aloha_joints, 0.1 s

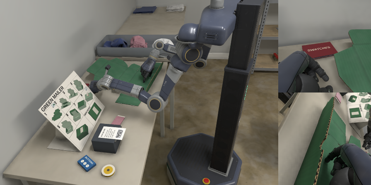R joints 24 23 -44 93 45 -81 -70, 457 -32 17, 27 1 -96, -2 100 0, 49, tips 15 3 124, 15 91 125, 6 43 74, -10 41 66, -22 39 60. L joints 38 34 -34 69 48 -49 15, 648 243 47, 26 -60 -75, -95 -32 -7, 2, tips 15 -34 124, 16 -59 125, 6 -44 75, -10 -40 66, -21 -39 60. Torso joints 545. Base. Camera -253 1123 812, 47 -69 -56, -85 -52 -8
[0.668, 0.587, -0.585, 1.205, 0.843, -0.860, 0.259, 0.02, 0.015, -0.034, 0.124, 0.016, -0.059, 0.125, 0.006, -0.044, 0.075, -0.010, -0.040, 0.066, -0.021, -0.039, 0.060, 0.418, 0.393, -0.777, 1.628, 0.787, -1.410, -1.218, 0.51, 0.015, 0.003, 0.124, 0.015, 0.091, 0.125, 0.006, 0.043, 0.074, -0.010, 0.041, 0.066, -0.022, 0.039, 0.060, 0.545, 0.000, 0.000, 0.000]

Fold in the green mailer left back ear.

[0.646, 0.591, -0.582, 1.165, 0.837, -0.824, 0.264, 0.03, 0.015, -0.034, 0.124, 0.016, -0.060, 0.125, 0.006, -0.044, 0.075, -0.010, -0.039, 0.066, -0.021, -0.040, 0.060, 0.419, 0.383, -0.779, 1.573, 0.793, -1.390, -1.256, 0.52, 0.020, 0.002, 0.125, 0.019, 0.091, 0.126, 0.006, 0.044, 0.074, -0.010, 0.040, 0.065, -0.022, 0.039, 0.060, 0.544, 0.000, 0.000, 0.000]
